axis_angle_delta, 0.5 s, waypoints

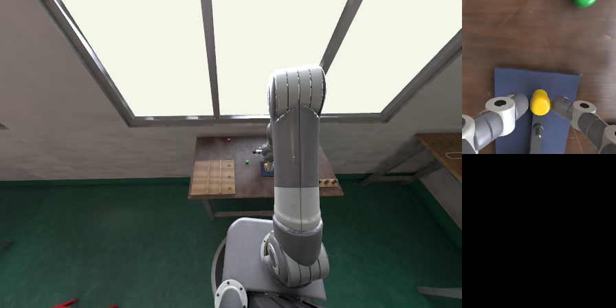R 532 2 810, 0 0 -100, 99 11 0, 24, tips 0 -24 175, 30 97 175, 0 23 177, -30 96 175. Base. Camera 13 164 1596, 59 6 -81, 10 -100 0

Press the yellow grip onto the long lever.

position: 0.0 0.1 0.0; rotation: -0.07 1.00 -0.07 0.5; gripper: 3.7; thumb: 0.0 -0.7 0.1; index: 0.0 2.7 -1.8; middle: 0.0 0.7 0.0; ring: 0.0 2.8 -1.7
base: 0.0 0.0 0.0
